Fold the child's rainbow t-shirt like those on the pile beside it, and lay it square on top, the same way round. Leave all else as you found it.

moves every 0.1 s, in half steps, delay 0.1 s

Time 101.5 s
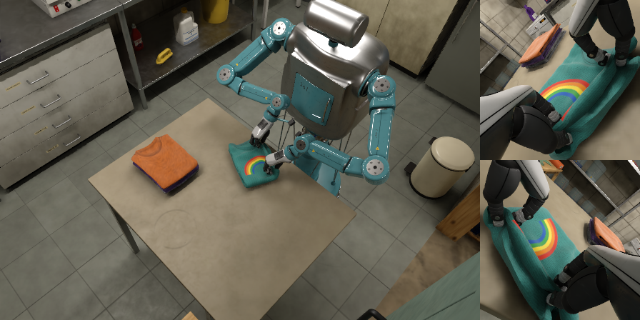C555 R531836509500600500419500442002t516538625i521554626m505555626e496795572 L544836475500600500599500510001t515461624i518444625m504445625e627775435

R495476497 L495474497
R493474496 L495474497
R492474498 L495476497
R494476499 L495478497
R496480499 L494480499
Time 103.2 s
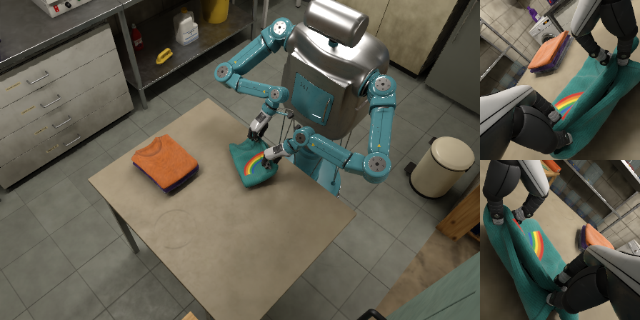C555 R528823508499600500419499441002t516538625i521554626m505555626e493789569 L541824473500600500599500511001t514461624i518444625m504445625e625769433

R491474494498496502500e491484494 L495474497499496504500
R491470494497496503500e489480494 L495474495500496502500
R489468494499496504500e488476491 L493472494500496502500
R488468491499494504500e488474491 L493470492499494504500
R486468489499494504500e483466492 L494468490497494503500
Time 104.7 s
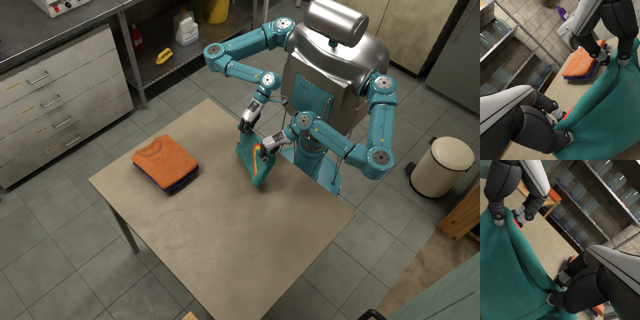C555 R515798497488599493433487427001t516538625i521554626m505555626e482761567 L535798466489599493595513530000t516461625i525446625m503446625e622758431

R478466479495488505500 L493466486495488505500
R480468477497488505500 L493468486495488505500e490480500
R480470477497488505500 L491470486495488505500t503468485i491514494e490480500
R480472477495488505500 L490474488495488505500
R480474477495488505500 L492476490495488505500i493515493
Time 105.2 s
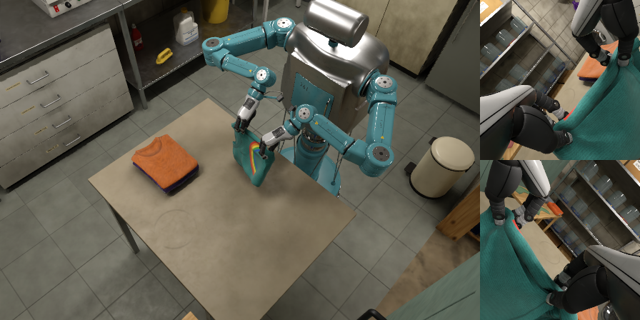C555 R510789491484598488442481421001t516538625i521555626m505555626e481756569 L533789462485598488590519540000t514459624i525447625m503446625e619754432

R482476480495490505500 L494476489495490505500i496518491m502512494
R486480481495490505500e499500506 L494476489497490505500t506469484i497519491
R485482482495490503500e501504504 L494480489497490503500
R486484487497492503500 L494484490495492503500
R492488492 L497490495
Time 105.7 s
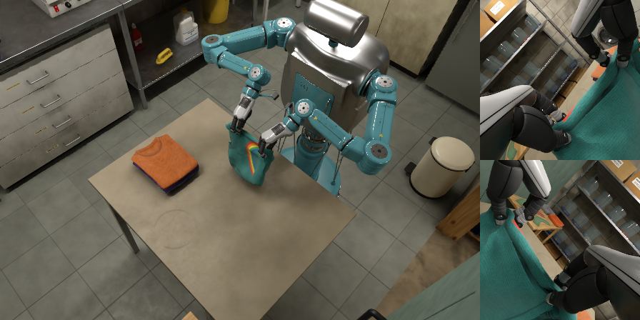C555 R506783486482597482451476417001t516538625i521555626m505555626e480756571 L531783459482597483585524547000t513459624i522446625m503446626e616752432

L500496498
hold
hold
hold
hold
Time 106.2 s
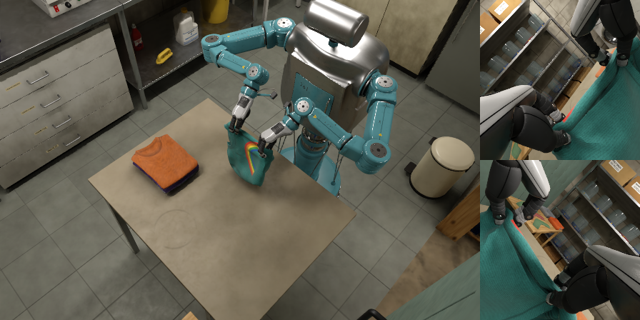C555 R505782485481597482452475416001t516538625i521555626m505555626e480755571 L530782458482597481584525548000t513459624i522446625m503446626e616752432

hold
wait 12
R495490497498498500500 L500490498
R492480492498498502500 L499478494498500502500
R490470488497500503500 L496468489497500503500
R491466486495500505500 L495466487497500505500
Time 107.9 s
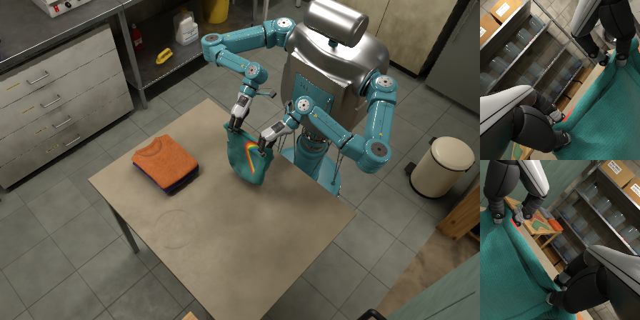C555 R504779484481596480452473416001t516538625i521555626m505555626e480754571 L530779457481596480584526547000t513459624i522446625m503446626e617750432

R489464485495500505500 L491464484495500505500
R487464485495500505500 L487464483493500505500
R483464482495500505500 L483464482493500505500
R484464480492500507500 L484464480494500507500e500482500
R484466478492500507500 L485466476494500507500e504482499
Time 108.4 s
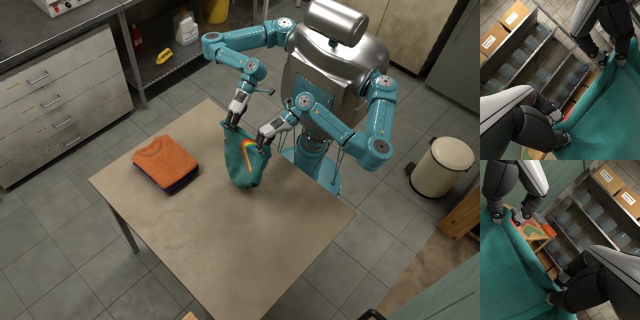C555 R500769479476594475454467418001t516538625i521555626m505555626e480750568 L526769453476594476583533546000t513459624i522446625m503446626e616746432

R485470476492500507500 L485470474492500507500e504486499
R485472474492500508500 L485474474492500507500
R483478476492500508500 L485480476492500507500
R482482478492500507500 L482482478492500507500
R484484478494500507500 L482486480492500507500
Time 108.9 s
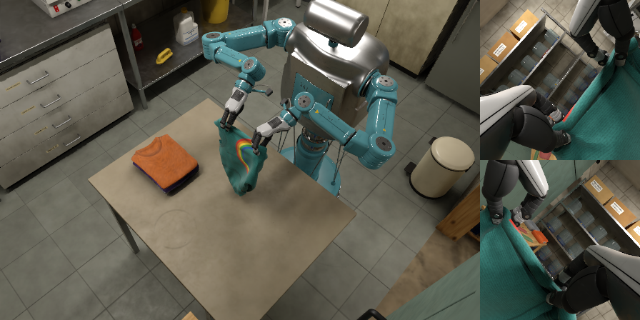C555 R496762472470590469456459420001t516539625i521555626m505555626e481748566 L522763446471591470581540543000t513459624i522446625m503446626e616744432

R484488480495500505500e500492498 L484488480494500507500
R487490485495500505500 L489492483495500505500
R492494492 L494496490
hold
L500498500500500502500
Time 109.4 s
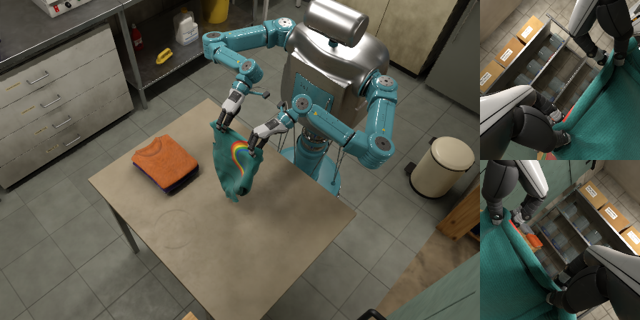C555 R493760469467588467457455422001t516539625i521555626m505555626e481747565 L519761443468589467579544542000t513459624i522446625m503446626e616744432

hold
hold
hold
hold
B500499500
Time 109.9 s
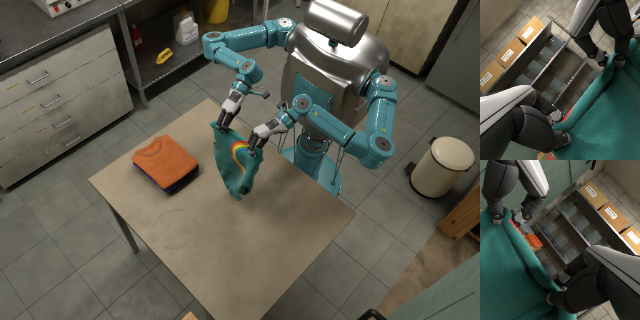C555 R493760469467588467457455422001t516539625i521555626m505555626e481747565 L519760443467588467579545542000t513459624i522446625m503446626e616744432

B502493500
B506482500
B510470500
L493502503 B513459500
B515451501
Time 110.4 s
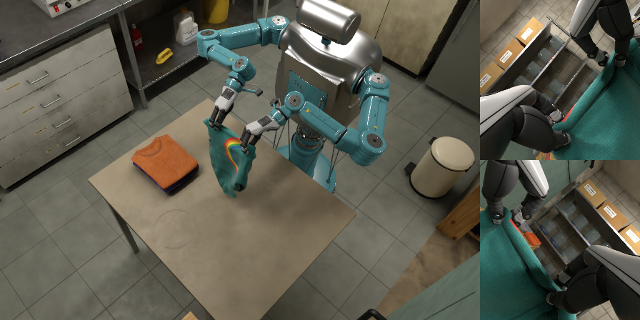C555 R482760474467588467457455422001t516539625i521555626m505555626e470747571 L508761448467588467579545542000t513459624i522446625m503446626e605744438

B517445501
B518441501
B519439501
B519439501
B518443500
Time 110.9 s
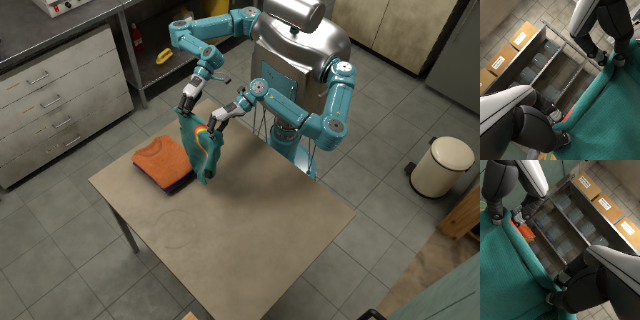C555 R452760490467588467458455422001t516539625i521555626m505555626e440747586 L478761464467588467579545542000t513459624i522446625m503446626e576744454

B516448500
B513455500
B511464501
B508475501
B504487500
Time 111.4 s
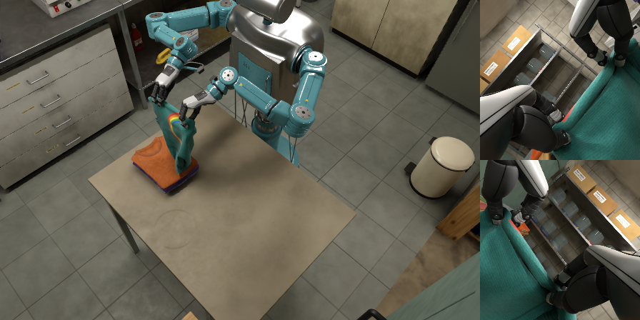C555 R430760501468588466458455421001t516539625i521555626m505555626e419747597 L457761475468588466579545542000t513459624i522446625m503446626e555744465

hold
hold
hold
hold
hold
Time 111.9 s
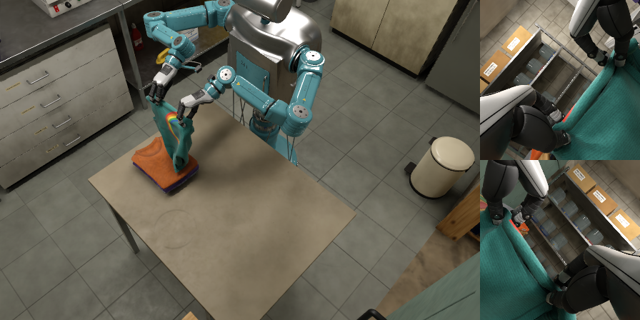C555 R430760501467588467458455421001t516539625i521555626m505555626e419747597 L457761475467588467579545542000t513459624i522446625m503446626e554744465

hold
hold
hold
hold
hold
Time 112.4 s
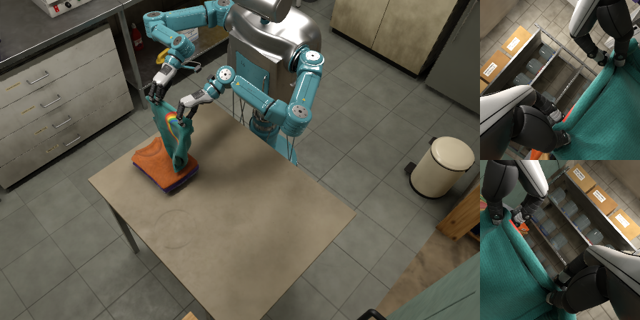C555 R430760501467588467458455421001t516539625i521555626m505555626e418747597 L457761475467588467579545542000t513459624i522446625m503446626e554744465

hold
hold
hold
hold
hold
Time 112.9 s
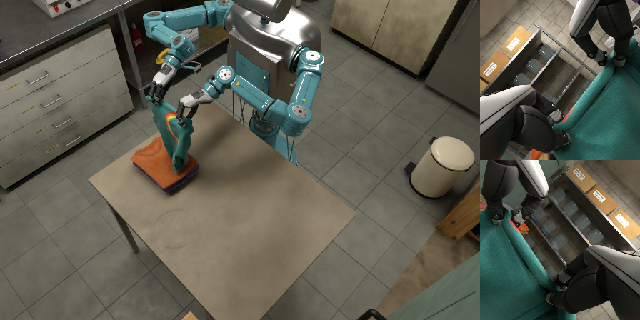C555 R430760501467588467458455421001t516539625i521555626m505555626e418747597 L457761475467588467579545542000t513459624i522446625m503446626e554744465

hold
hold
hold
hold
hold
hold
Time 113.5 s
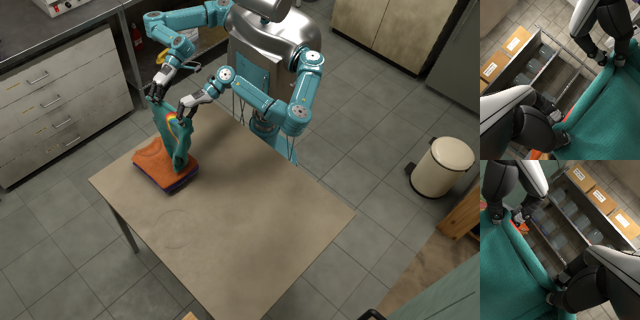C555 R430760501467588467458455421001t516539625i521555626m505555626e418747597 L457761475467588467579545542000t513459624i522446625m503446626e554744465

hold
R498488500 L498488498
R498476500 L497474495
R497466497500498502500 L497462495
R497460495 L499458496
R497454495 L497456495
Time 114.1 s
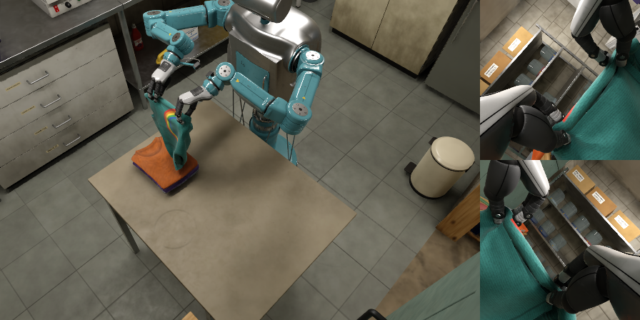C555 R429754500467588466459454421001t517539625i521555626m505555626e419744596 L456754474467588467579545542000t513459624i522446625m503446626e553741466

R497454497 L497452495
R495452497 L495452495
R495452497 L495452495
R495454497 L495454495e494470507
R495458497e504474499 L497456497
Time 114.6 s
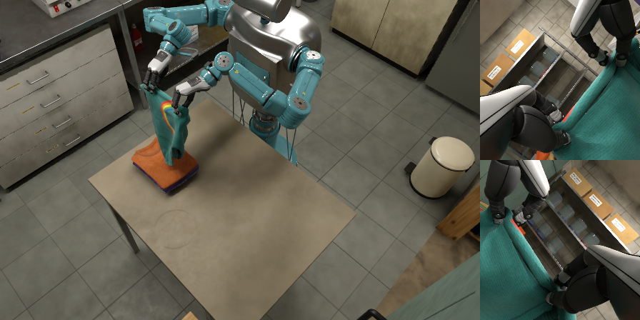C555 R428742499467588466459454421001t517539625i521555626m505555626e420738594 L455741473467589467579545542000t513459624i522446625m503446626e551734467

R497462497e504476499 L497462497
R496468499e504480499 L498470498
R498484500 L498484498
hold
R500500500
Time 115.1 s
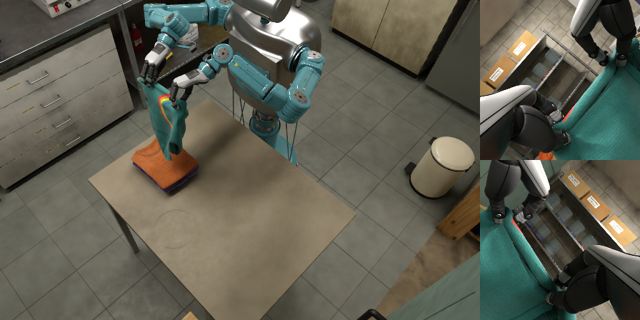C555 R428735499467588466459454421001t517539625i521555626m505555626e421733594 L454735473467588467579545542000t513459624i522446625m503446626e550730468

hold
hold
hold
hold
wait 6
B498505500
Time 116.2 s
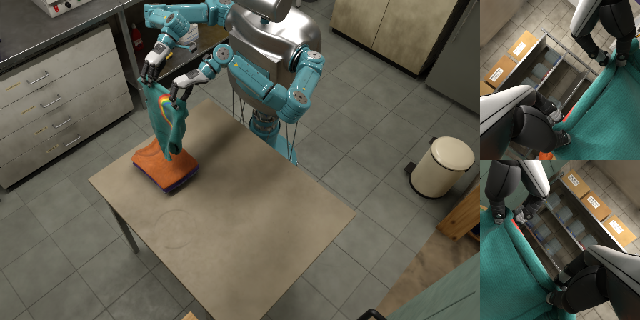C555 R428735499467588466459454421001t517539625i521555626m505555626e421734594 L454735473467588467579545542000t513459624i522446625m503446626e550730468

B496514500
R504498499500500500500 B492524500
L507498495 B489535501
B486544501
B483551500
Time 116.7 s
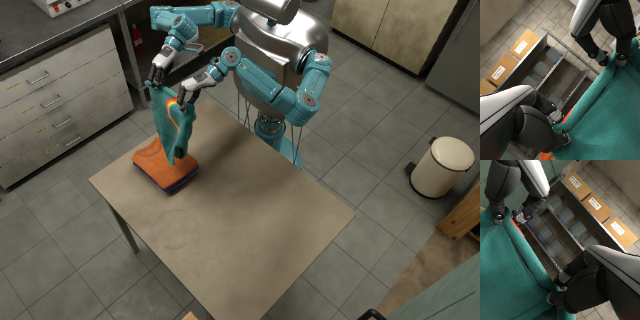C555 R439735493468588466459454421001t517539625i521555626m505555626e435734586 L465735467468588466579545543000t513459624i522446625m503446626e564730461

B481556500
B480560501
B480561501
B480561501
B481558500
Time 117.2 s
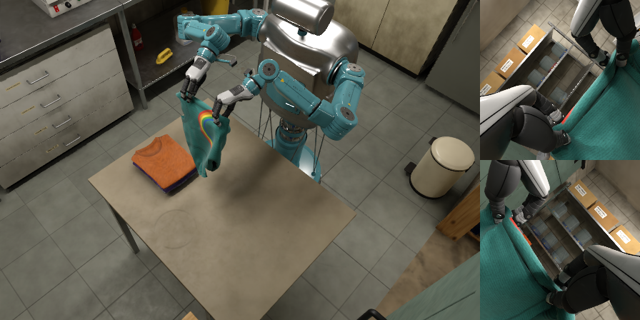C555 R470735478467588466459454421001t517539625i521555626m505555626e466733571 L496735452467588466578545543000t513459624i522446625m503446626e596730446

B483554500
B485547501
B487539501
B490530500
B494520500
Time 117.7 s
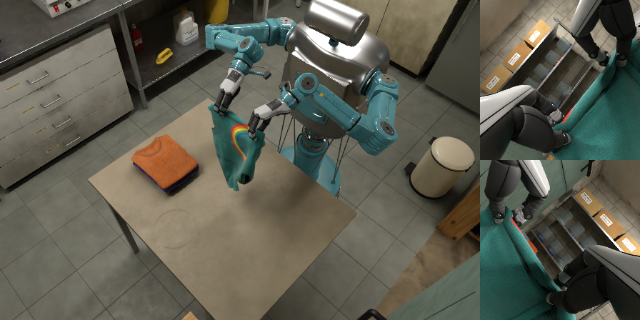C555 R495735465467588466459454421001t517539625i521555626m505555626e489733559 L522735439467588467578545543000t513459624i522446625m503446626e619730435

B497509500
hold
hold
hold
hold
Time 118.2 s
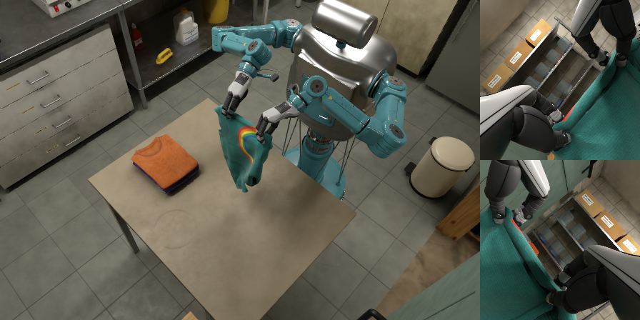C555 R498735464467588466459454421001t517539625i521555626m505555626e491733558 L524735438468588466578545543000t513459624i522446625m503446626e621730434

hold
hold
hold
hold
R488502489 L488502487
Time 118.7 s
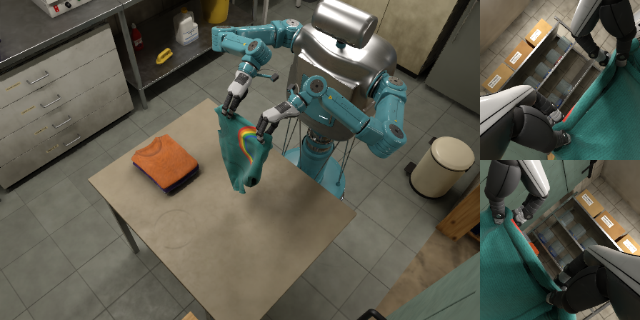C555 R498735464467588466459454421001t517539625i521555626m505555626e491733558 L525735438468588466578545543000t513459624i522446625m503446626e621730434

R475506476500502502500 L476504476498500502500
R464510468 L466508468
R463512465498502502500 L463510461498502502500
R461512461 L460512457498502502500
R458514456497500503500 L458516456497500503500
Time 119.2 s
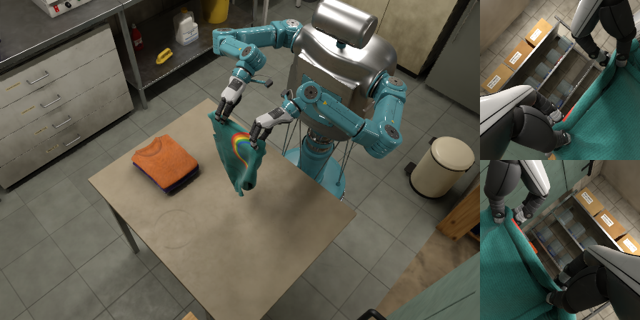C555 R491737457467588466458454422001t517539625i521555626m505555626e493736554 L517737430467588466578546542000t513459624i522446625m503446626e617733435

R457516454497500503500 L459520454497500503500
R457520454497500503500 L457522452
R456524456497500503500e511508480 L457524452497500503500e477510509
R456528458497500503500 L458526456
R458528460 L460528459495500503500
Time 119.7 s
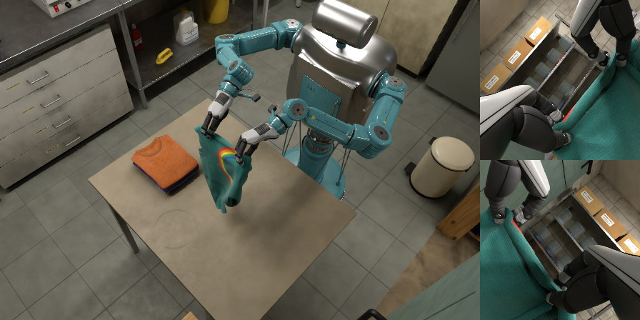C555 R480742445465587465459452423001t516539625i521555626m505555626e496738548 L506742418465587464577548541000t513459624i522446625m503446626e610736437

R461530461498500502500 L463530461
R465530464495500503500 L467530464
R468530468 L468530467
R473530474 L471528471498500502500
R476530476 L477528475
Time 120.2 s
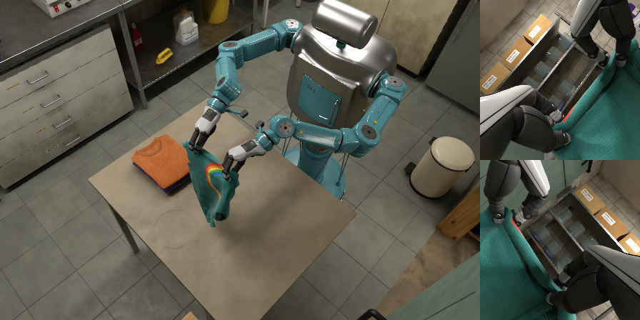C555 R470750435464585463460450424001t516539625i521555626m505555626e500742541 L496750409464586463577549540000t513459624i522446625m503446626e602740441

R480528479 L482526478
R485522484 L485522482500500502500
R492512492 L492512490
hold
hold
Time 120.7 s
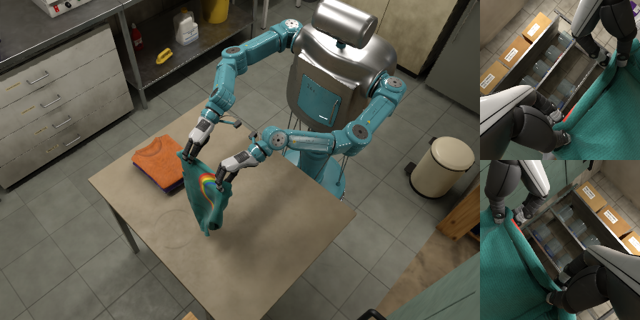C555 R467755431463585463460449424001t516539625i521555626m505555626e502744538 L493755405463585463577550540000t513459624i522446625m503446626e599742443

hold
hold
hold
hold
hold
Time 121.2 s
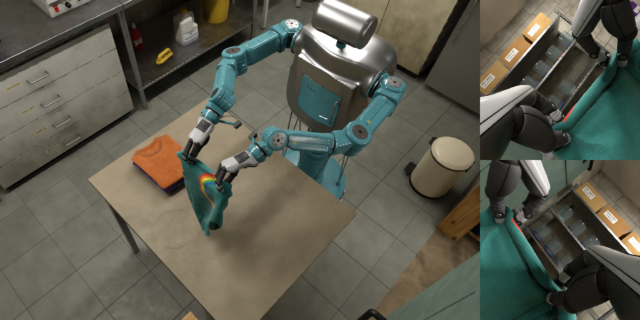C555 R467755431463585463460449424001t516539625i521555626m505555626e502744538 L493755405463585463577550540000t513459624i522446625m503446626e599742443

hold
hold
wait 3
R505508507 L507510506
R510518512500502502500 L514522513
R515528518502502500500 L519528518
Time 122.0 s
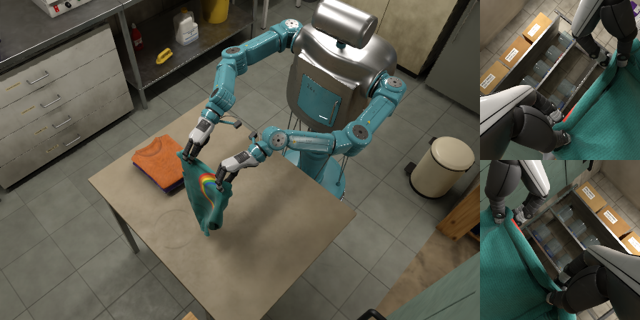C555 R467756432463585462460449424001t516539625i521555626m505555626e501745540 L494756406463585463577551540000t513459624i522446625m503446626e601744442

R518530520502500498500 L520528521500500498500
R522532523503500497500 L522532523503502497500e526512483
R521534525e482514525 L523534525e528512484
R523536525503500497500 L527536524503500497500
R527538526503500497500 L527540524503500497500
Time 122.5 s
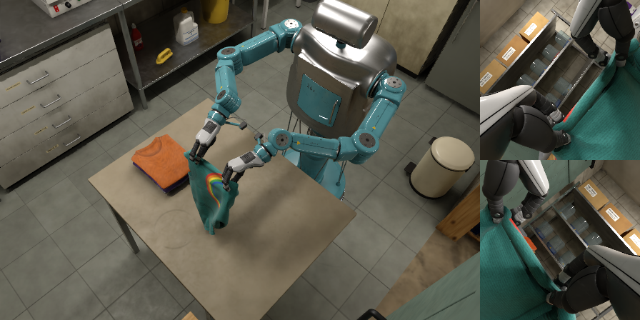C555 R473765438464586464459451424001t516539625i521555626m505555626e496750546 L499764412464586464577549540000t513459624i522446625m503446626e608748437

R527542528505500497500 L527540526505500497500
R527544528505500497500 L529544529505500495500
R530544529505500495500 L530544531503500495500
R530544531505500495500 L530546531505500495500
R532546533505500495500 L530546531505500495500
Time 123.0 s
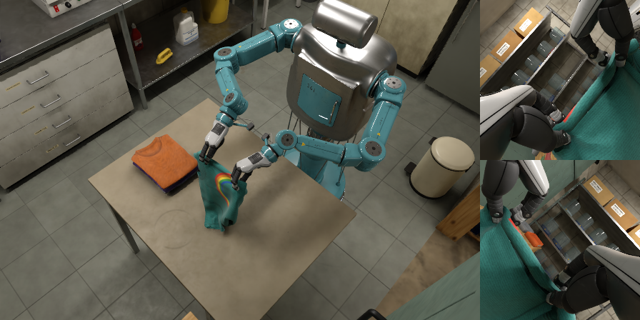C555 R480776445467588467457455422001t516539625i521555626m505555626e493757552 L507776419467588467579545541000t513459624i522446625m503446626e615755434

R531548535505500495500 L530548533505500495500e522518493
R533550538505500495500e490520527 L531550535505500495500
R533548538505500495500 L533550536505500495500
R535548538505500495500 L536550534505500495500
R535550536505500495500 L536550534505500495500
